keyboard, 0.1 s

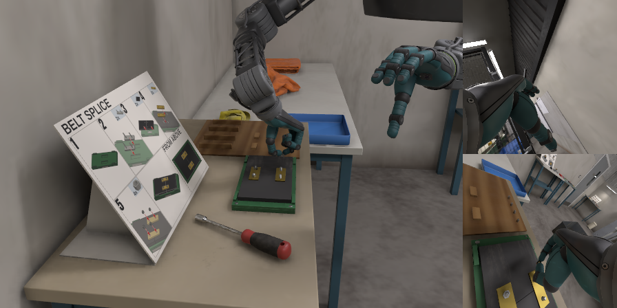R 122 428 975, -2 100 -7, 85 5 52, 0, tips 18 35 106, 19 56 108, 6 45 63, -10 43 56. L 224 179 588, -54 57 -62, 38 82 42, 96, tips 15 12 123, 21 -106 124, 4 -106 125, -13 -107 122. Base. Camera 479, -1 39 92, 100 2 0

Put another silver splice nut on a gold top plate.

R> a2 f3 s5 q2
